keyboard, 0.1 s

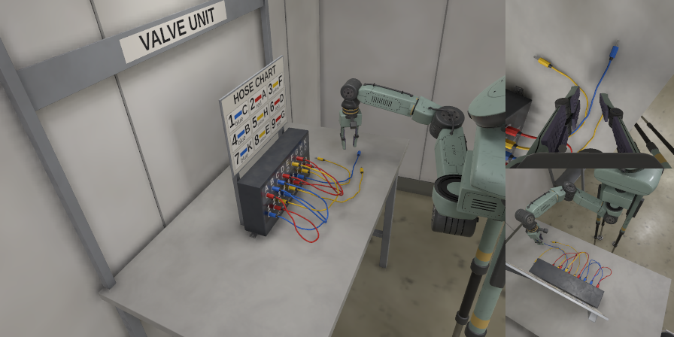R 322 817 1388, 0 100 4, 100 0 -5, 34. Base. Camera 934, -6 54 84, 99 11 0

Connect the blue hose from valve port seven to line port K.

> d15 f10 w17 e3
